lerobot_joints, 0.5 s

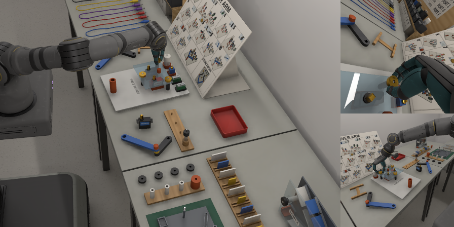R joints 31 67 68 81 -42 42 -37, 566 179 64, 0 -1 -100, 40 91 -1, 18, tips 12 23 104, 18 55 105, 3 51 105. Torso joints 496. Camera 353 -1159 1134, 14 69 -71, 99 -16 4
{"j1.pos": 30.7, "j2.pos": 67.3, "j3.pos": 67.8, "j4.pos": 80.6, "j5.pos": -41.6, "j6.pos": 41.9, "j7.pos": -36.9, "grip.pos": 22, "thumb_x.pos": 12.0, "thumb_y.pos": 22.6, "thumb_z.pos": 103.8, "index_x.pos": 17.5, "index_y.pos": 54.7, "index_z.pos": 104.7, "middle_x.pos": 3.2, "middle_y.pos": 51.3, "middle_z.pos": 104.6, "t1.pos": 495.6}

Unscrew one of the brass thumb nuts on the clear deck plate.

{"j1.pos": 23.4, "j2.pos": 78.9, "j3.pos": 75.3, "j4.pos": 59.4, "j5.pos": -38.1, "j6.pos": 67.6, "j7.pos": -70.0, "grip.pos": 4, "thumb_x.pos": 14.3, "thumb_y.pos": 35.5, "thumb_z.pos": 100.9, "index_x.pos": 17.1, "index_y.pos": 45.7, "index_z.pos": 102.0, "middle_x.pos": 3.2, "middle_y.pos": 46.2, "middle_z.pos": 103.5, "t1.pos": 495.9}
